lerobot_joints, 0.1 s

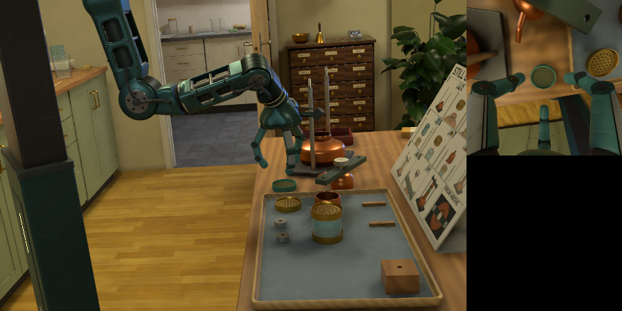R joints 36 4 102 30 -79 133, 408 -175 68, 0 0 -100, -98 -21 0, 74, tips 0 -45 152, 39 23 152, -39 23 152. Torso joints 843. Base. Camera -284 -1184 484, 46 83 -30, 86 -50 -9
{"j1.pos": 36.4, "j2.pos": 4.1, "j3.pos": 102.1, "j4.pos": 29.5, "j5.pos": -78.7, "j6.pos": 132.7, "grip.pos": 50, "thumb_x.pos": 0.0, "thumb_y.pos": -45.0, "thumb_z.pos": 152.3, "index_x.pos": 39.4, "index_y.pos": 22.7, "index_z.pos": 152.0, "middle_x.pos": -39.2, "middle_y.pos": 22.6, "middle_z.pos": 151.9, "t1.pos": 842.7, "forward.pos": 0.0, "left.pos": 0.0, "turn_left.pos": 0.0}

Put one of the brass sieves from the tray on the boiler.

{"j1.pos": 38.7, "j2.pos": 5.1, "j3.pos": 105.3, "j4.pos": 30.2, "j5.pos": -83.6, "j6.pos": 132.9, "grip.pos": 51, "thumb_x.pos": 0.0, "thumb_y.pos": -45.7, "thumb_z.pos": 151.4, "index_x.pos": 40.8, "index_y.pos": 22.9, "index_z.pos": 152.0, "middle_x.pos": -39.3, "middle_y.pos": 23.2, "middle_z.pos": 152.0, "t1.pos": 842.7, "forward.pos": 0.0, "left.pos": 0.0, "turn_left.pos": 0.0}
